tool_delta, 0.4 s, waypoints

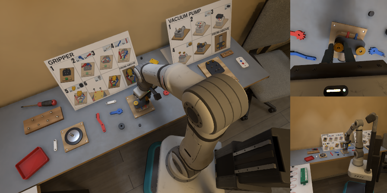R -20 761 394, 0 100 0, -75 0 -66, 24. Base. Camera 1651, -3 88 47, 100 3 0

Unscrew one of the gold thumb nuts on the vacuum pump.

R500499500500500422495 B500500500
